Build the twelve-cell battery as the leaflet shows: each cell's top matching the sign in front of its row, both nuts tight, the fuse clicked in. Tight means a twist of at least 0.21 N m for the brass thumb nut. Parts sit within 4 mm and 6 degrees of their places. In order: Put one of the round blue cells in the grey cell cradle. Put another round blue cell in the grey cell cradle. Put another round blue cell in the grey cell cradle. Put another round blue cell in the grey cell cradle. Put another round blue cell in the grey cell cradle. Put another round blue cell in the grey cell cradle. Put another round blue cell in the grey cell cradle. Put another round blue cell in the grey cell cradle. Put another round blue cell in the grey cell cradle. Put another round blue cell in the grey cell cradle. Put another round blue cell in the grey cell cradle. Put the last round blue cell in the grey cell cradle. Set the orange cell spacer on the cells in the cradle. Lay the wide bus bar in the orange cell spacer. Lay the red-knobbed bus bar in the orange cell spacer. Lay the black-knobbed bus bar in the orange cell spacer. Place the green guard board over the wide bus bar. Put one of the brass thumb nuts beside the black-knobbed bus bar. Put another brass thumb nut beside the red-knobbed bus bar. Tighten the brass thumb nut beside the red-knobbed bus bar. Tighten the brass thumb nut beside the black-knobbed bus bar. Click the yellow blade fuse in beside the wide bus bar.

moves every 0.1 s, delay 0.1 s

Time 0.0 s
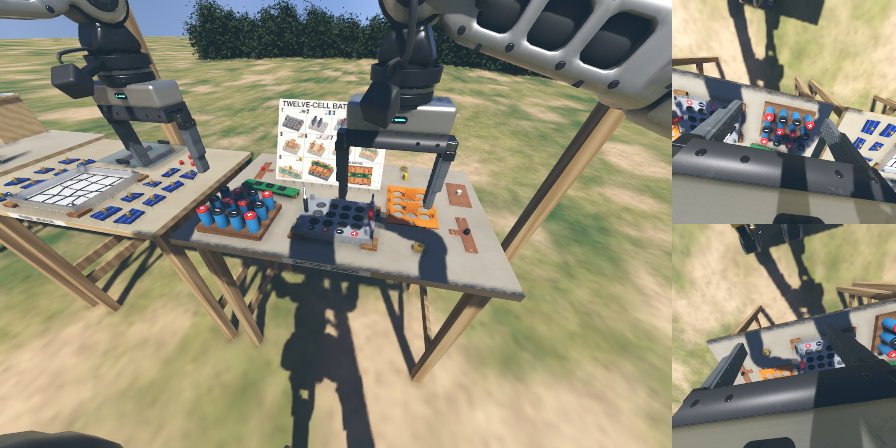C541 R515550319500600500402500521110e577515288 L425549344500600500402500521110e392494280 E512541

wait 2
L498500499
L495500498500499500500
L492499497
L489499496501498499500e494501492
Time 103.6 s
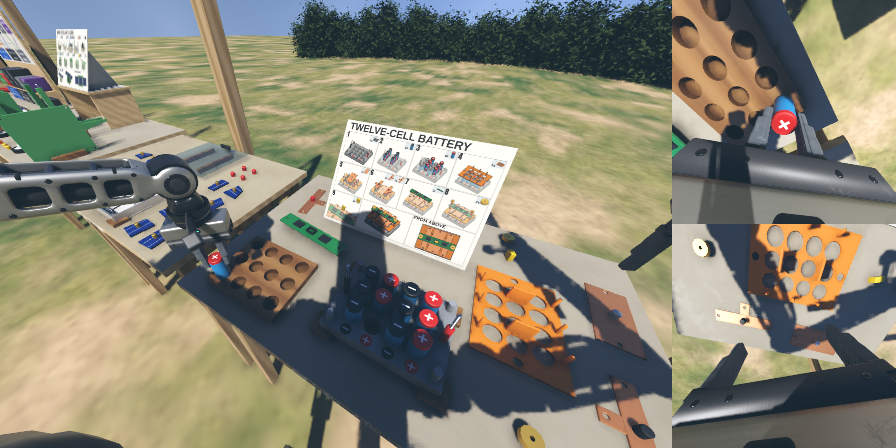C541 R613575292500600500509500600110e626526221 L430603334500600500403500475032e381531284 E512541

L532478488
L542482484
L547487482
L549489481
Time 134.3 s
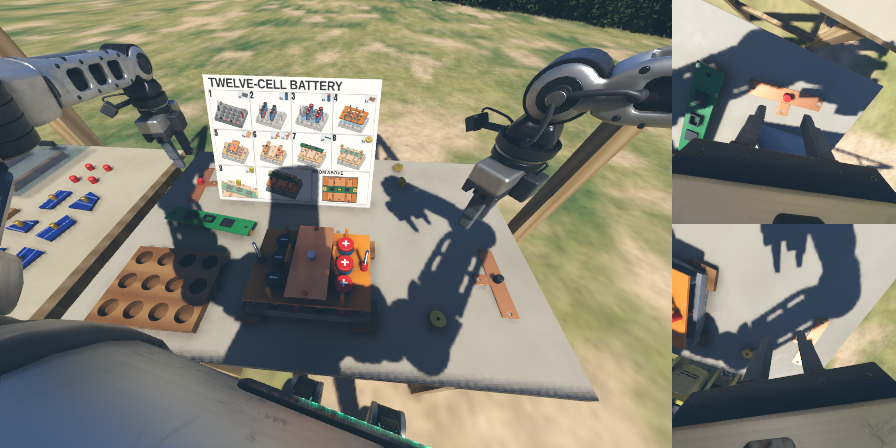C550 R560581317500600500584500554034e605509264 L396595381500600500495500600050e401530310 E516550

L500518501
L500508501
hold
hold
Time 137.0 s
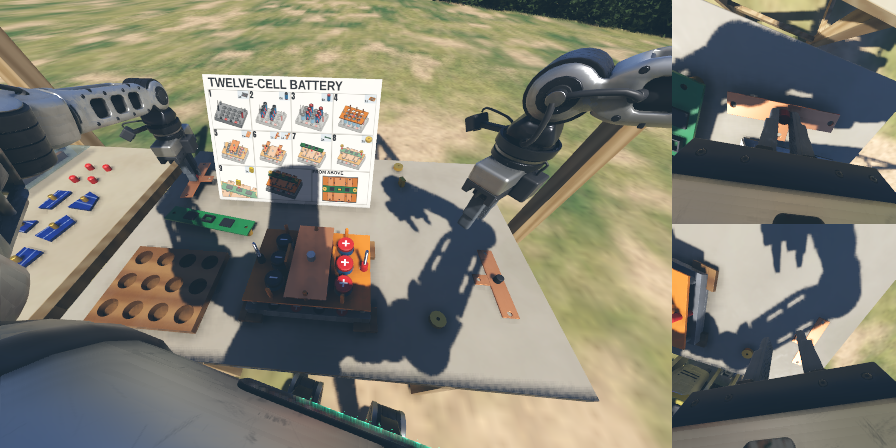C550 R560581317500600500584500554034e605509264 L397604379499600501499499600015e398533308 E516550

L507463464499502500500e470487467
L513465462499502500500
L519469462499502499500
L527474464
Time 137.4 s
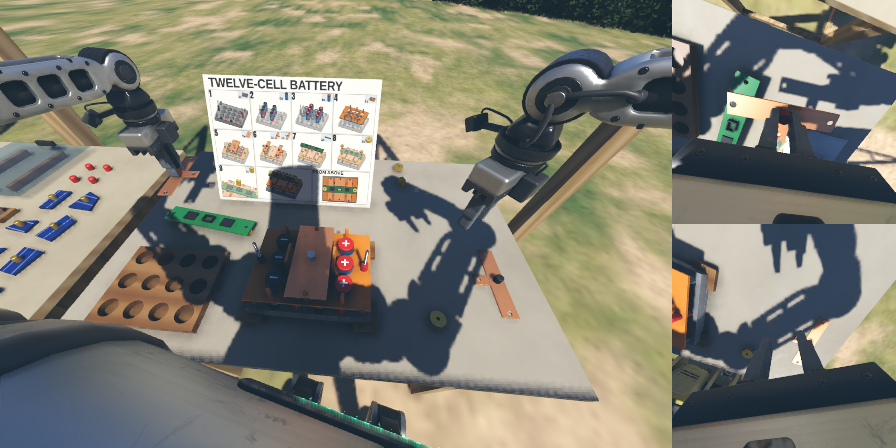C550 R560581317500600500584500554034e605509264 L400589363499600500502500600015e384528293 E516550

L534480467500502500500
L540486470
L544491472
L547495474499501499500
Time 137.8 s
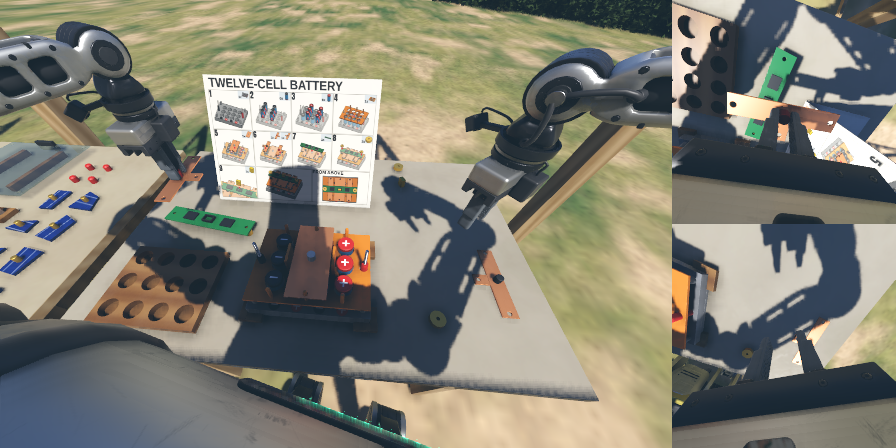C550 R560581317500600500584500554034e605509264 L414580348499600501504499600015e379528285 E516550

L548497476
L549498477e510491515
L549498477499501500500
L548497476
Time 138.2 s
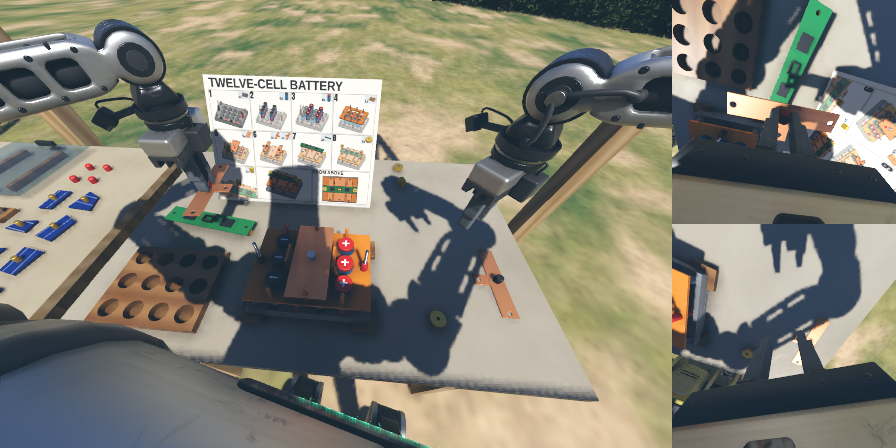C550 R560581317500600500584500554034e606509264 L435578337500600501505499600015e382526289 E516550

L548498476
L548498477500501499500
L548498477
L548498476e532487528
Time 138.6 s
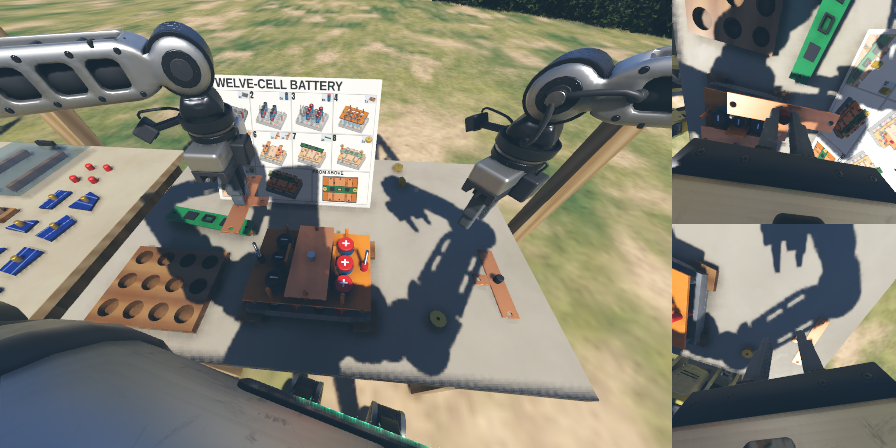C550 R560581317500600500584500554034e605509264 L453577328499600500506500600015e390522299 E516550

L547498476e535485527
L547497477499501500500e540487527
L547498477e544488525
L548498477500501499500e547489522
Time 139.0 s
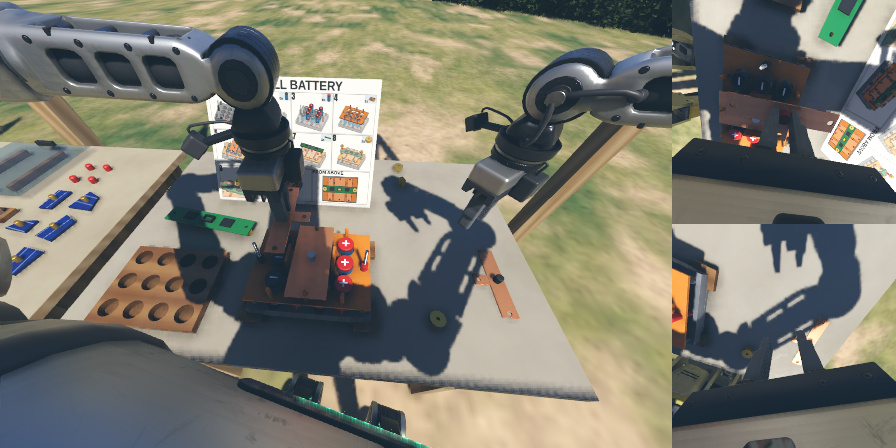C550 R560581317500600500584500554034e605509264 L477577316499600500507500600015e406517311 E516550

L546498478e547492518
L541502480e544495514
L533506484e537497509
L517509492
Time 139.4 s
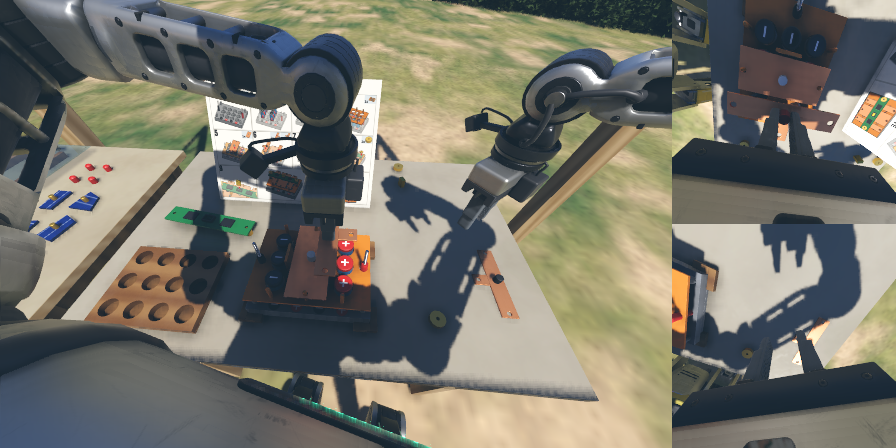C550 R560581317500600500584500554034e605509264 L497577306500600500508500600015e427513320 E516550

L504510499
L499506501
L499502500
hold
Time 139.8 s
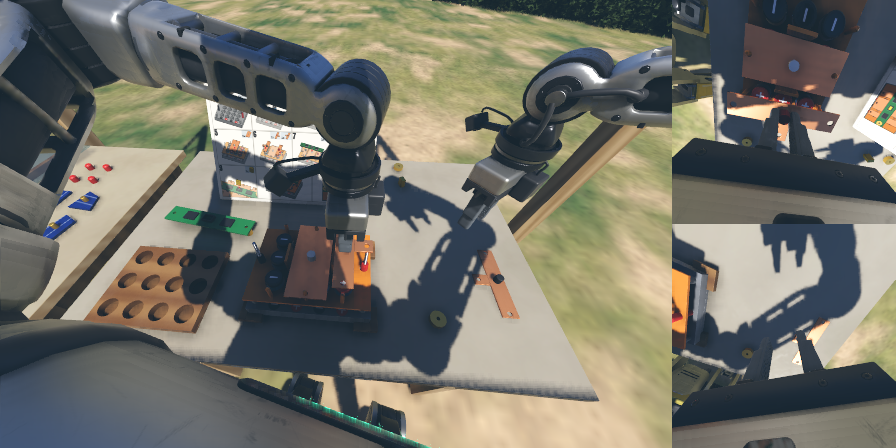C550 R560581317500600500584500554034e606509264 L501580304500600500508500600015e432514321 E516550

hold
hold
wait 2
L501504500500501500500
L502508499500502500500
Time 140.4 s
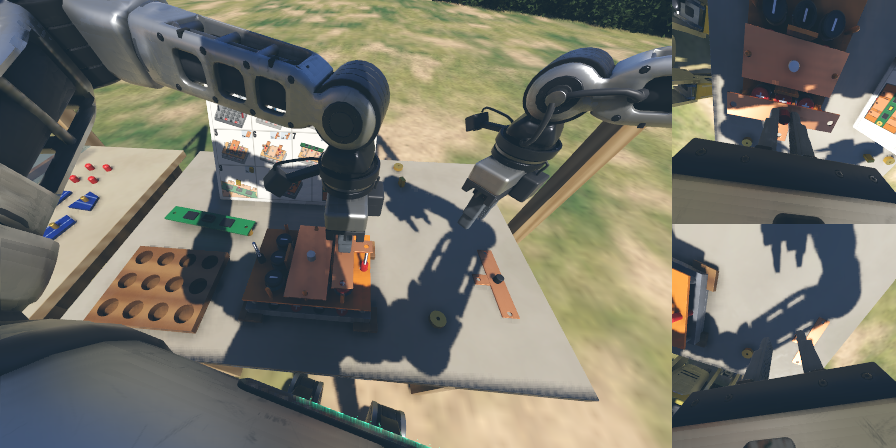C550 R560581317500600500584500554034e605509264 L501580304500600500508500600015e432514321 E516550

L501509499
L500508499
hold
L500501500
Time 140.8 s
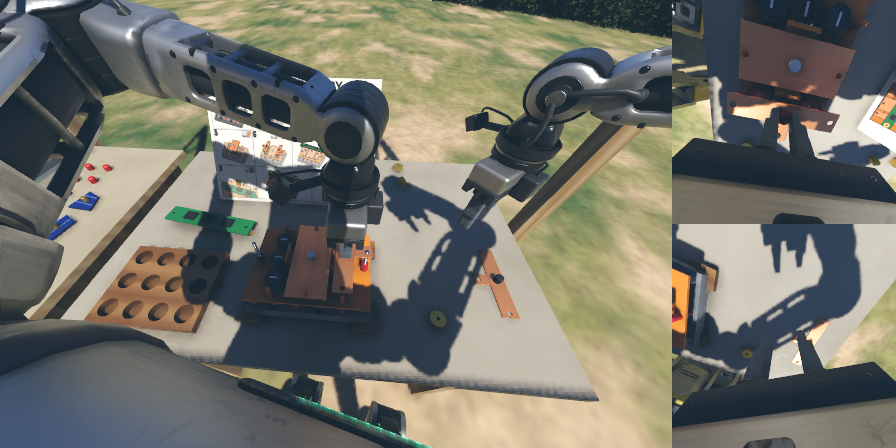C550 R560581317500600500584500554034e605509264 L502585304500600500510500600015e433516322 E516550

hold
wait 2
L501505500
L501510500
L500514500
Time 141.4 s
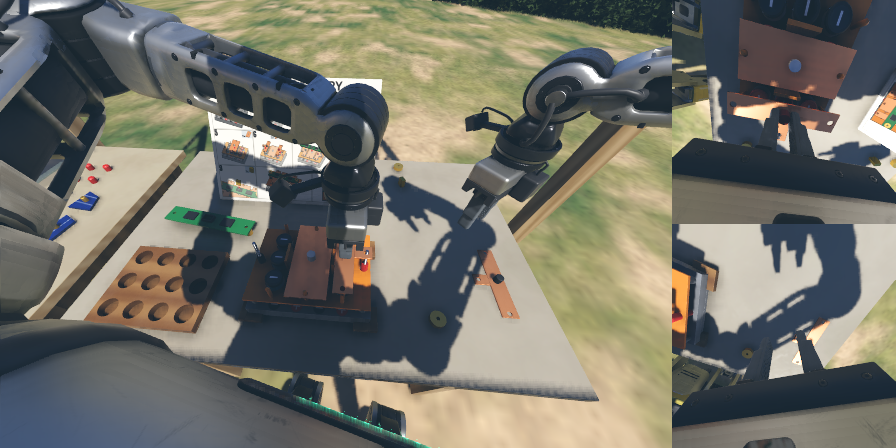C550 R560581317500600500584500554034e605509264 L502586304500600500510500600015e433517322 E516550

L500515500
L500513500
L500511500
L500506500
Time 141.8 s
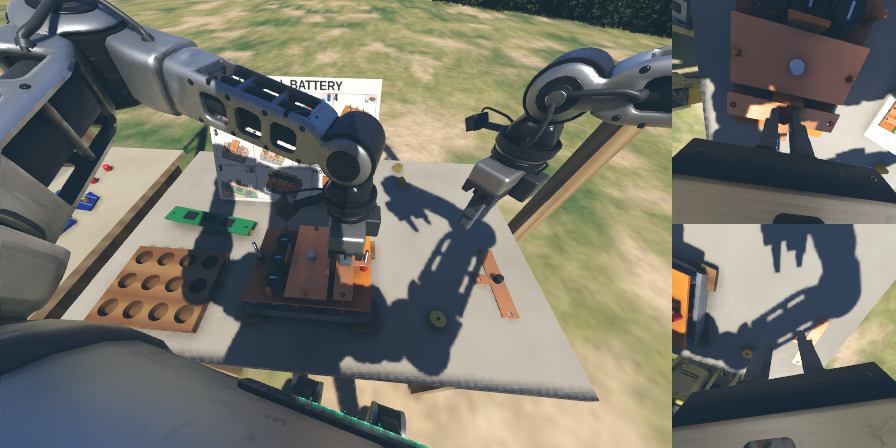C550 R560581317500600500584500554034e605509264 L502592304500600500510500600015e434520323 E516550

hold
L500501500
hold
L500500500
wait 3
R504503498501496501516 L500500500500500500515
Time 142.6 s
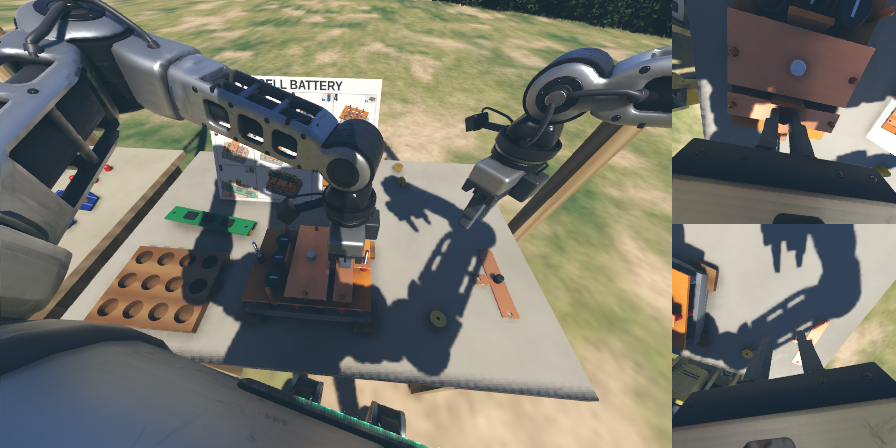C550 R560581317500600500584500554034e605509264 L502593304500600500510500600015e434521323 E516550

R508507495502490503500 L500499500500500500512
R515513491503482505500 L500493500
R521517488504476507500 L498486501500499500500
R524519486504472507500 L487481506500494500500
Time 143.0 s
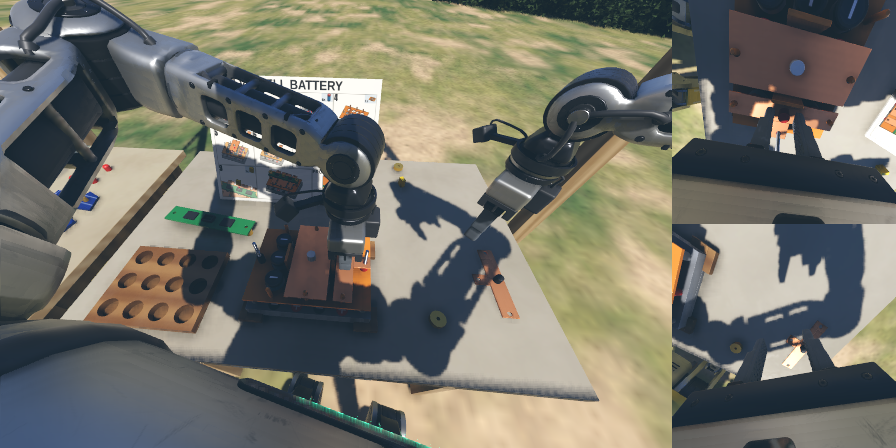C550 R565585314494600503571502570050e610513259 L502591304500600500510500600027e434520323 E516550

R524520485505471507500 L474480512500489500500
R524520485505471508500 L464484518500485500500
R524520485504471508500 L458490521500482501500
R522521487504474507500 L456492522500481501500e453499479
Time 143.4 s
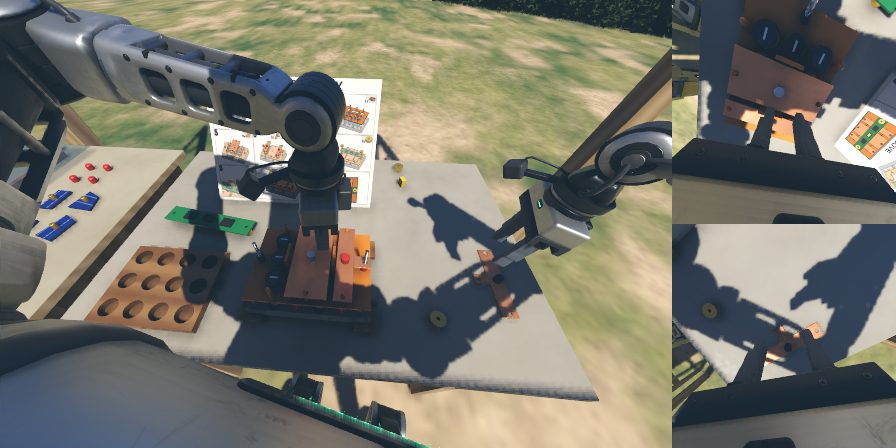C550 R575594308480598504534503594050e620522246 L489583310500600500491500600027e421517319 E516550

R518521489504478506500 L456492522500481500500e456501476
R511518493502487503500 L456492522500481500500e459504474
R504515497501495501500 L455493522500480501500e463505473
L455492522500480501500
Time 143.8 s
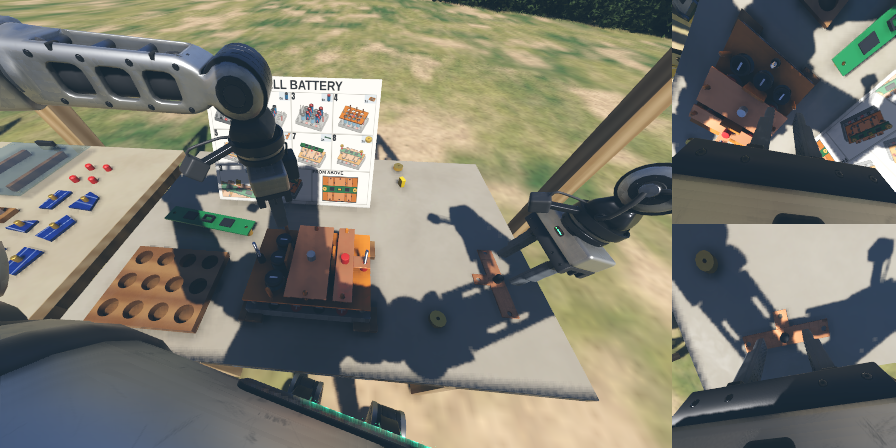C550 R582602304472596502508500600050e623528238 L470580320500600500462500592027e401518308 E516550

R500502500 L456492521500481500500
R500500500 L457492522500481500500
L456492522500481501500
L456492522500481501500
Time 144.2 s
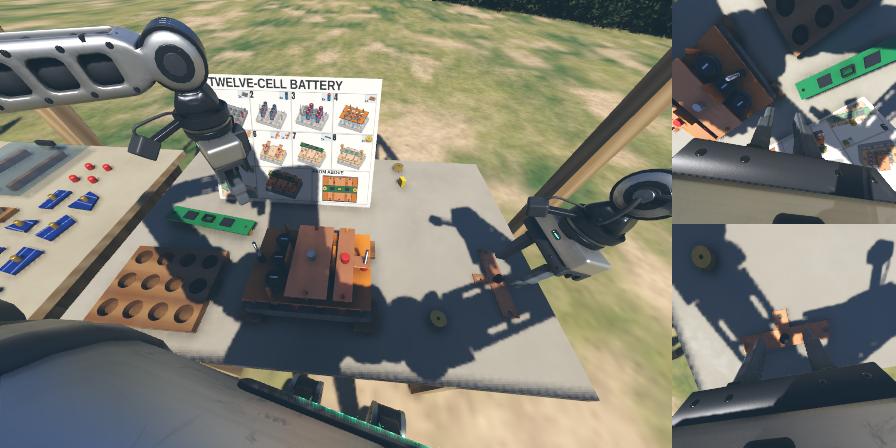C550 R582604303472596503508500600050e623529238 L450576330501600500436501577027e387522296 E516550

L457492522500481501500
L460492520500483501500
L466494517500485500500
L476496512500489500500
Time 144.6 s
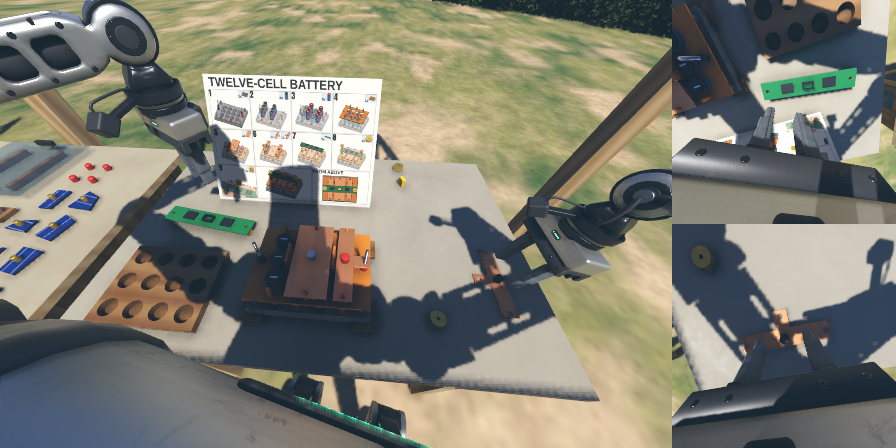C550 R582604303472596503508500600050e623529238 L432573339500600499418500557027e381525289 E516550

L485497507500494501500
L493498503
L498500501501499500500
hold
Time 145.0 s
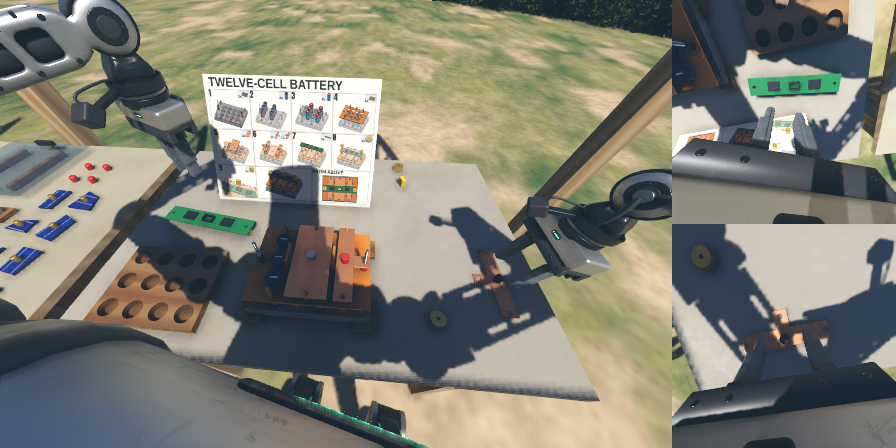C550 R582604303472596503508500600050e623529238 L426572342500600499413500550027e380526287 E516550

hold
R500505500e499498503
R500510500
R501514499
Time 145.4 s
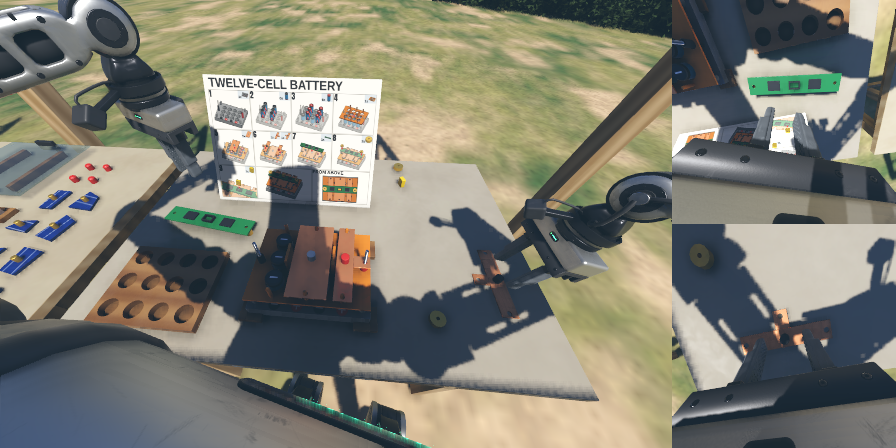C550 R582605303472596502508500600050e623529239 L426572342500600500413500549027e380526286 E516550

R501518498
R501515499
R500510500
R500504500
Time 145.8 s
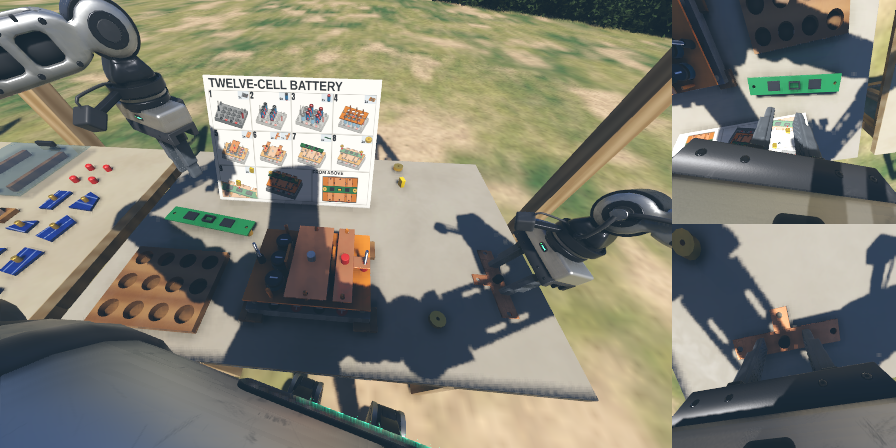C550 R582612303472596502508500600050e622531240 L426572342500600500413500549027e380526286 E516550

hold
R500500500500501499460
R500500500500501500460
R500500500500500500468
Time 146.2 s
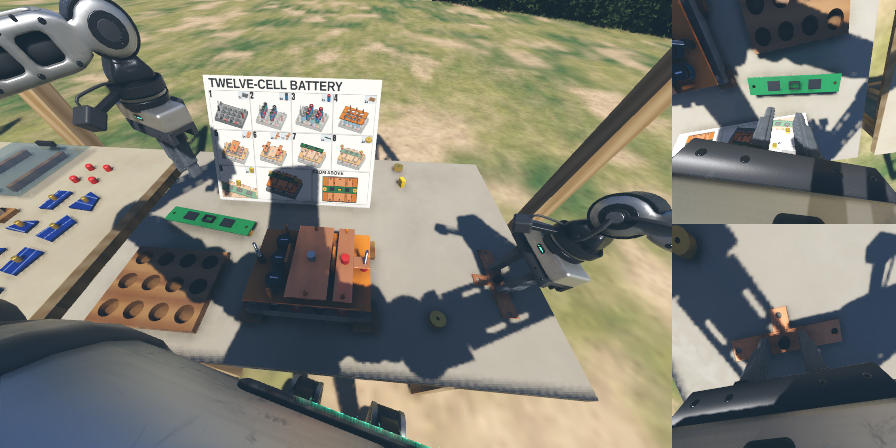C550 R582613303473596503509500600039e622531240 L426572342500600500413500549027e380526286 E516550

hold
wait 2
R500498500
R500491500
R499481500
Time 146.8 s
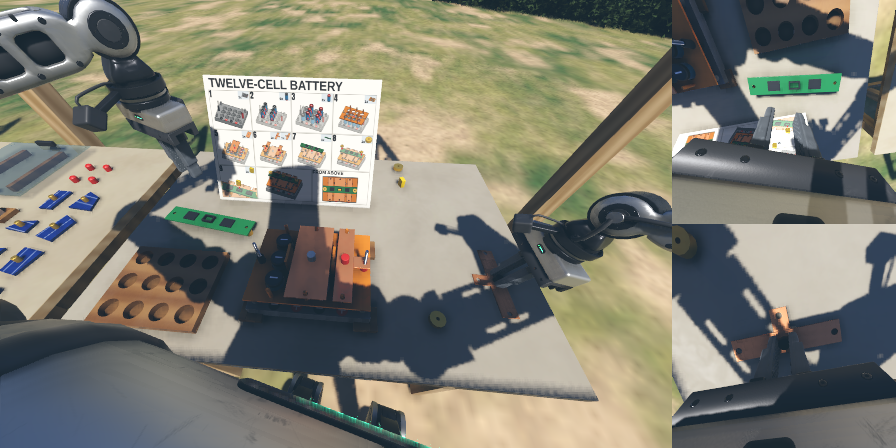C550 R582612303473596502509500600015e622531240 L426572342500600500413500549027e380526286 E516550

R494467500
R488456501
R479454501e498482502
R469459501e495482510 L500500500
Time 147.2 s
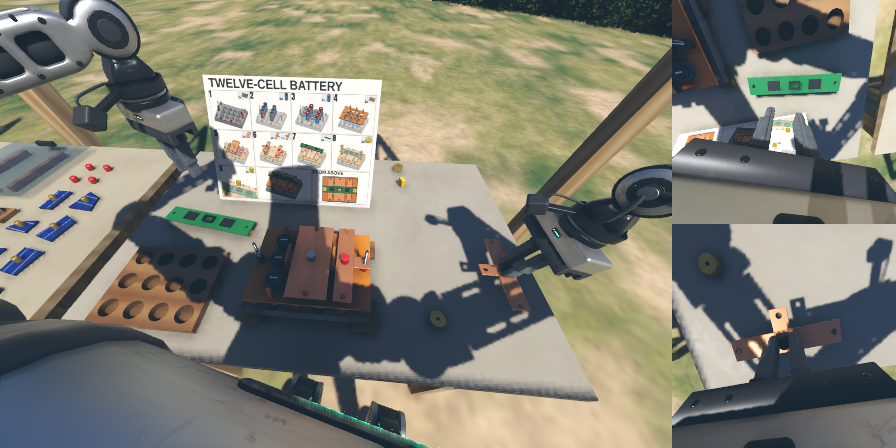C550 R579599303473596503509499600015e623527238 L426572342500600500413500549027e380526286 E516550

R459468501e493484516
R452477502e489486524
R449485502e486488529
R447490502e482490533
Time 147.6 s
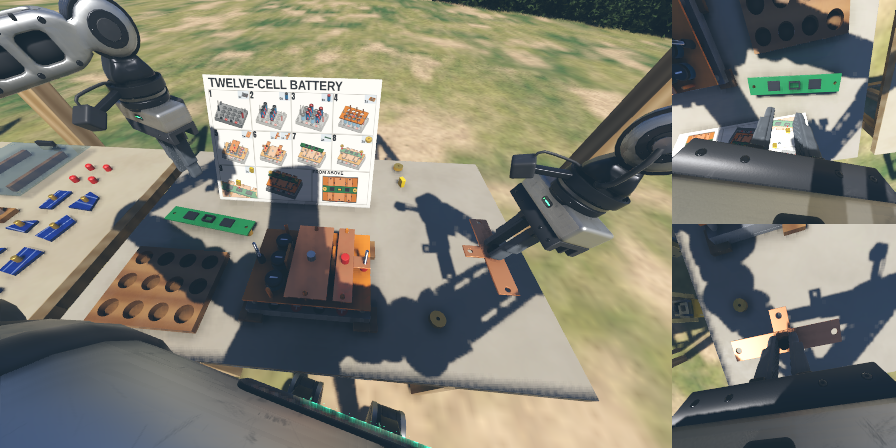C550 R562584304473596503509500600015e620519245 L426572342500600500413500549027e380526286 E516550

R447492502e479489534
R447493501500500501500e475488534
R447493501e471488534
R447493502e468490533
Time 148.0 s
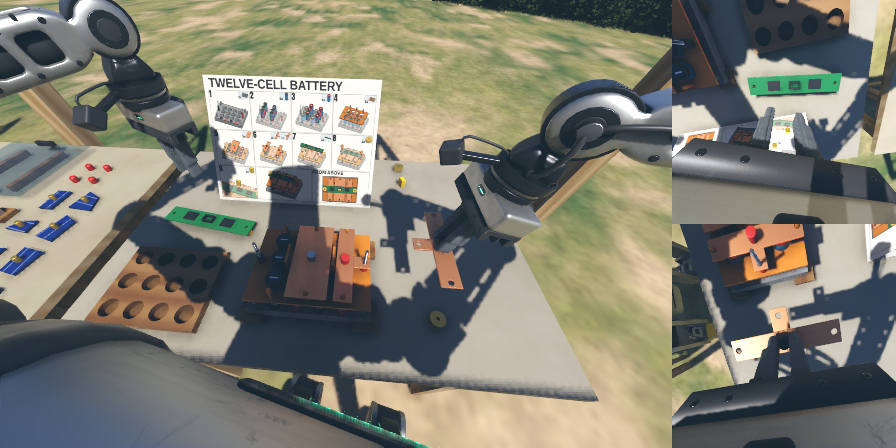C550 R539581304473596502509500600015e610514260 L426572342500600500413500549027e380526286 E516550

R447492502e464491532
R447492502e463491529
R447492502e459491527
R447493501e457492524
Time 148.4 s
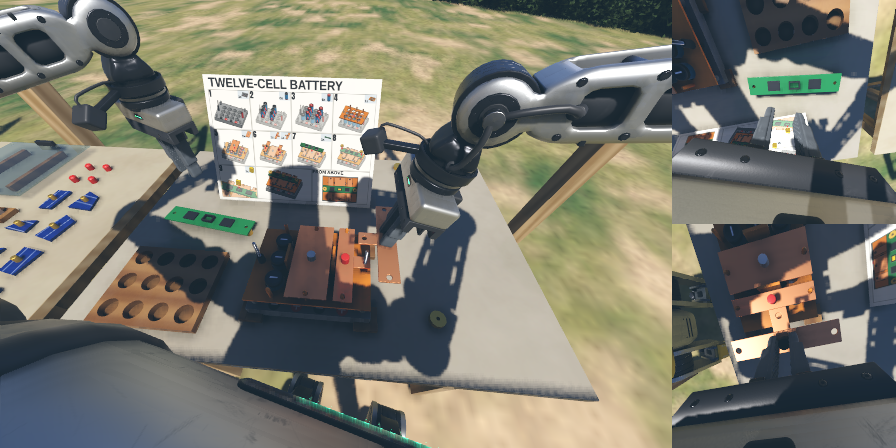C550 R515577305473596502509500600015e594510275 L426572342500600500413500549027e380526286 E516550

R447493502e455494521
R447493502e455495517
R447492501
R449494501
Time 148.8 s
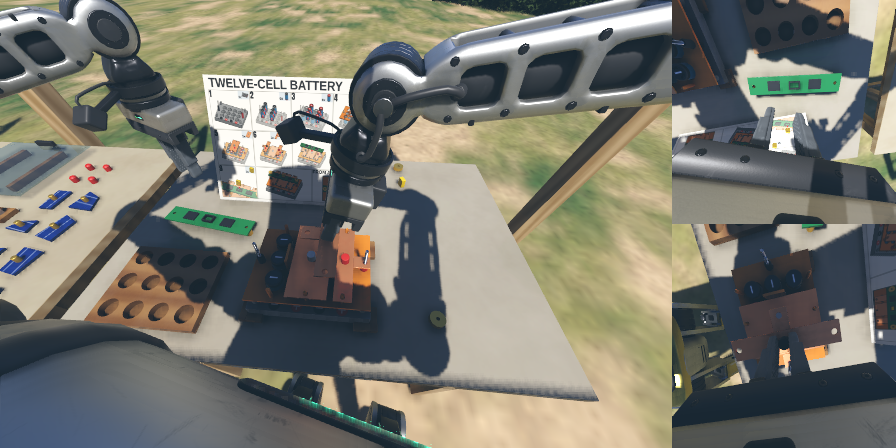C550 R491575306473596502509500600015e574507284 L426572342500600500413500549027e380526286 E516550

R455503502
R464512501
R481516501
R495515501
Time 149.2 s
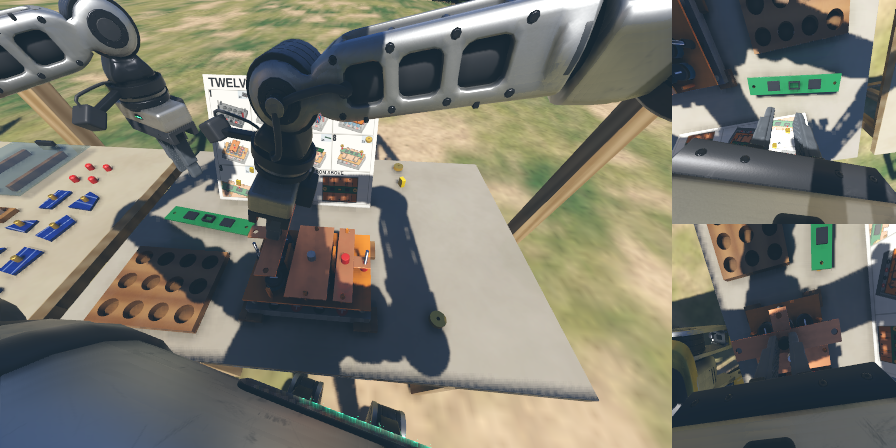C550 R471576307473596502509500600015e555509289 L426572342500600500413500549027e380526286 E516550

R500508500
R501502500
hold
hold
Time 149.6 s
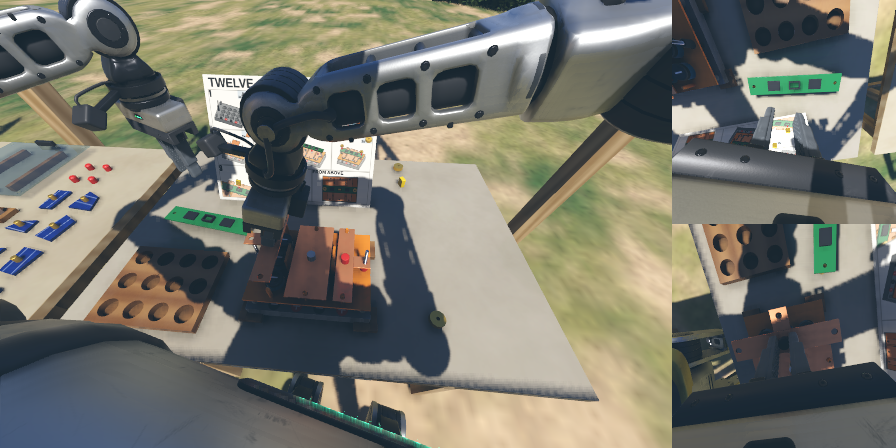C550 R470580307472596503509500600015e553511289 L426572342500600500413500549027e380526286 E516550

R500500500
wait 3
R500504500
R500508499
R500510499500501500500
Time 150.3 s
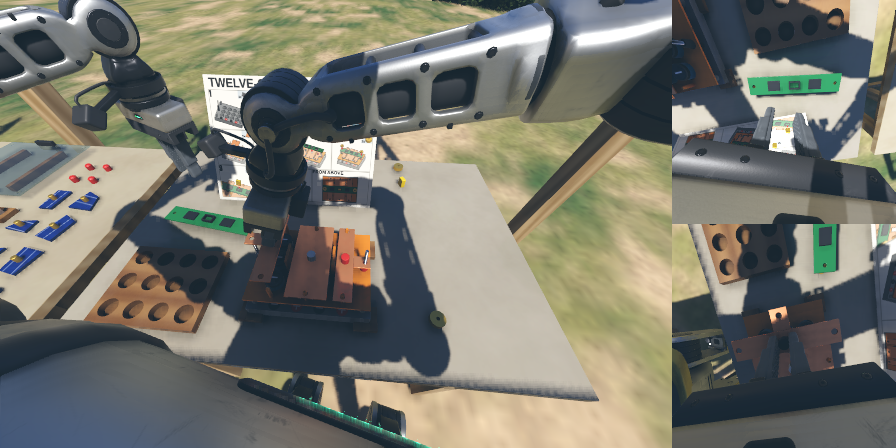C550 R470581307473596503509500600015e553511290 L426572342500600500413500549027e380526286 E516550

R500509500
hold
R500501500
hold
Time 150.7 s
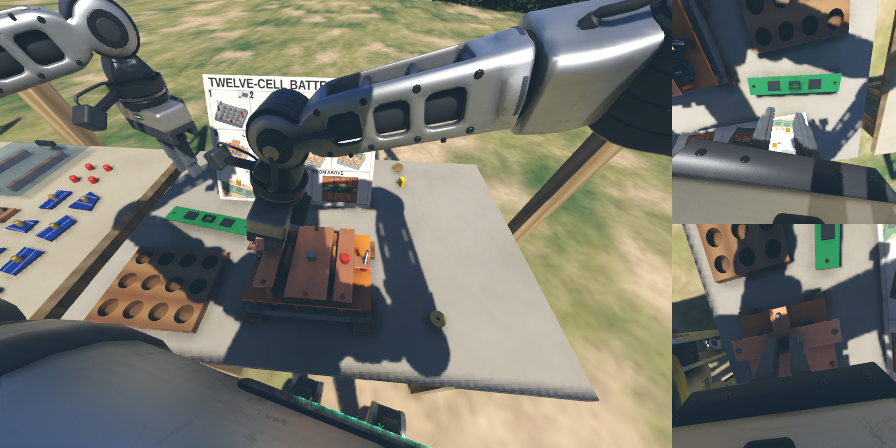C550 R470584307473596503509500600015e553513290 L426572342500600500413500549027e380526286 E516550

hold
hold
R500505500
R500510500
R500514500
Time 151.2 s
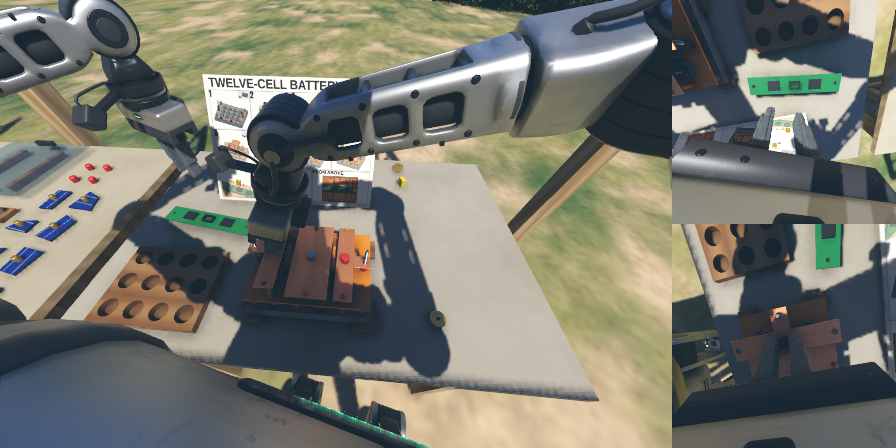C550 R470586307473596503509500600015e552513290 L426572342500600500413500549027e380526286 E516550

R500515500
R500514500
R500511500
R500506499
